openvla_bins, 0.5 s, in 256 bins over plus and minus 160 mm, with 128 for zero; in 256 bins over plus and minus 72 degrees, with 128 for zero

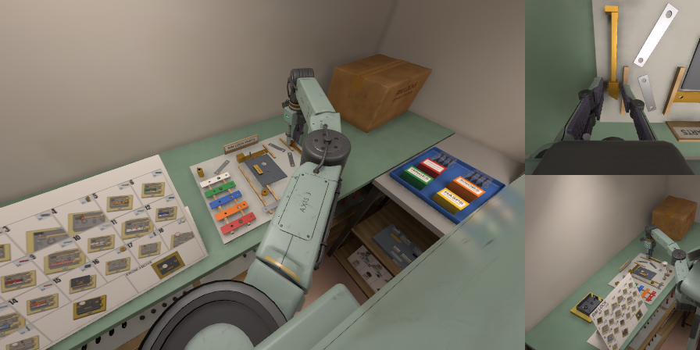R 131 -155 817, 0 67 74, -86 38 -34, 31. Base. Head -30 48. Camera 544, 0 -67 -74

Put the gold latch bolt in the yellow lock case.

126 129 127 128 128 128 57 128 128 128 128 128
